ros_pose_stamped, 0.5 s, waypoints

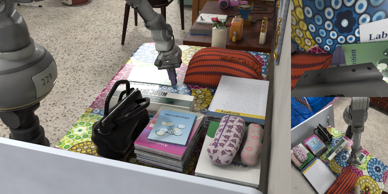R 550 323 14, 22 1 -97, -97 -4 -22, 0. Camera 886 -980 769, -29 80 -52, 95 32 -4
pose: {position: {x: 0.5504, y: 0.3227, z: 0.0145}, orientation: {x: -0.717, y: 0.688, z: -0.078, w: 0.082}}
gripper: {position: 0.0000}

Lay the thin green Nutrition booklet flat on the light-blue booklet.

pose: {position: {x: 0.5181, y: 0.3256, z: 0.0162}, orientation: {x: -0.691, y: 0.714, z: -0.081, w: 0.079}}
gripper: {position: 0.0005}
